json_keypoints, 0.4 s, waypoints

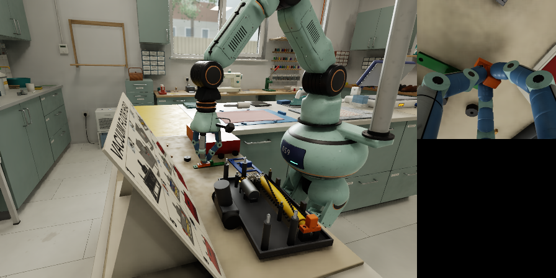R 497 96 70, 0 0 -100, 100 1 0, 8, tips 0 -8 145, 13 6 146, -12 6 146. Base. Camera 690 705 353, -30 -90 -33, -95 31 2
{"arm": {"points": [497.2, 96.0, 189.6, 483.1, 96.2, 69.6, 511.0, 96.4, 69.6], "thumb": [0.0, -8.3, 145.1], "index": [12.9, 6.2, 146.1], "middle": [-12.0, 5.5, 146.2]}, "base": [0.0, 0.0, 0.000]}

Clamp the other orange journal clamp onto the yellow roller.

{"arm": {"points": [387.3, 168.9, 269.6, 381.6, 170.0, 149.3, 401.6, 169.0, 150.0], "thumb": [0.0, -1.2, 141.1], "index": [0.3, 1.3, 139.6], "middle": [1.5, 1.0, 139.6]}, "base": [0.0, 0.1, 0.000]}
